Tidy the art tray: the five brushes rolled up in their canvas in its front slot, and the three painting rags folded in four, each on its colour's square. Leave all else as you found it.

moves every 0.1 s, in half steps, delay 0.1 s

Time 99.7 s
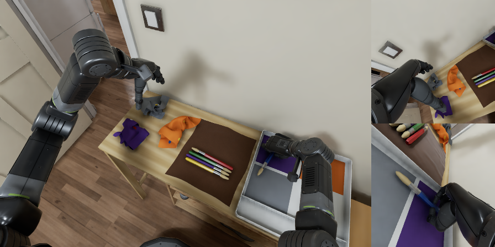C554 R581689346518596523422500562003t518534606i518559607m507544564r490542558l478541552e561630254 L469605355499600500453500412096t515512623i521394624m504394625r487393622l472396602e401611334

R498478494l501500502
R496476495m500500502r500499502
R497480492t500501499i500497499
R499482492
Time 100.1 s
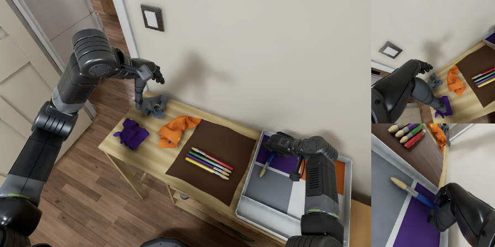C554 R581685345518596523422500563003t517533606i518559607m507544567r490541560l479541554e563629251 L469605355499600500453500412096t515512623i521394624m504394625r487393622l472396602e401611334

R500482494
R501480496
R499478496
R498480494
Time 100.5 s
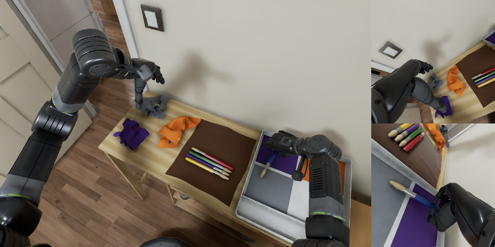C554 R581681344518596523422500562003t517533606i518558607m507544567r490541560l479541554e565629249 L469605355499600500453500412096t515512623i521394624m504394625r487393622l472396602e401611334

hold
R499494496
hold
hold
R502502495498504501500
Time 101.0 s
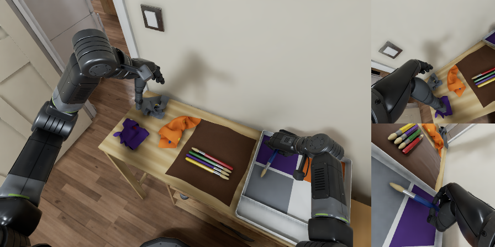C554 R581680344518596523422500562003t517533606i518558607m507544567r490541560l479541554e566628248 L469605355499600500453500412096t515512623i521394624m504394625r487393622l472396602e401611334

R505506492495508504500
R509508488494512506500
R510508486495516508500
R511512483492518507500
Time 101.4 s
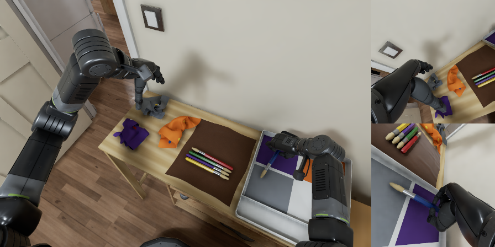C554 R583681342516597518426500568003t517533606i518558607m507544567r490541560l479541554e566628248 L469605355499600500453500412096t515512623i521394624m504394625r487393622l472396602e401611334

R509512484492518507500
R510510488493518509500
R512512487495518508500
R510510486494518506500
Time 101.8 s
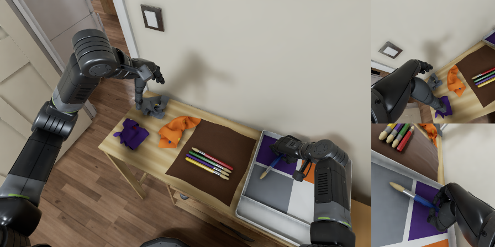C554 R585685339512599510437499577003t517533606i518558607m507544567r490541560l479541554e567629247 L469605355499600500453500412096t515512623i521394624m504394625r487393622l472396602e401611334

R511510483494518506500
R513508483496518508500
R514510480496518508500
R512510481495518508500
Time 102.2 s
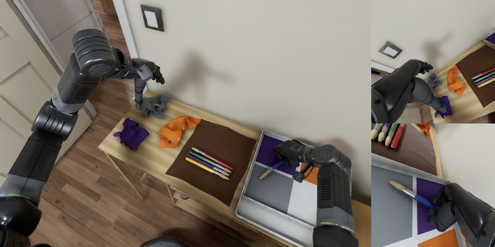C554 R588687335508600505448499585003t517533606i518558607m507544567r490541560l479541554e568630245 L469605355499600500453500412096t515512623i521394624m504394625r487393622l472396602e401611334

R512508481495518508500
R511506483496516508500
R509506484498514505500
R504504488498512505500
